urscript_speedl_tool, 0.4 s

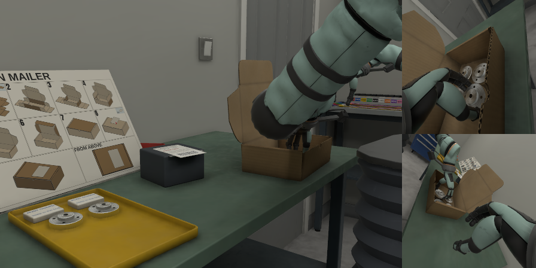R 442 109 1205, -20 98 -6, -93 -21 -29, 44, tips 13 11 105, 18 68 105, 4 67 105. L 267 247 1011, 0 100 0, 19 0 -98, 48, tips 12 -9 104, 18 -70 105, 3 -69 105. Base. Camera 276, 0 18 98, 100 0 0

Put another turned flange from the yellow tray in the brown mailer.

speedl(in_tool([0.000, 0.000, 0.000, 0.00, 0.00, 0.00]), a=5) # right
rq_move(116) # right
set_thumb([0.000, 0.000, 0.000]) # right
set_index([0.000, 0.000, 0.000]) # right
set_middle([0.000, 0.000, 0.000]) # right
speedl(in_tool([0.001, 0.000, 0.025, 0.00, 0.00, 0.00]), a=5) # left
rq_move(150) # left
set_thumb([0.000, 0.000, 0.000]) # left
set_index([0.000, 0.000, 0.000]) # left
set_middle([0.000, 0.000, 0.000]) # left
set_base([0.000, 0.000, 0.000])
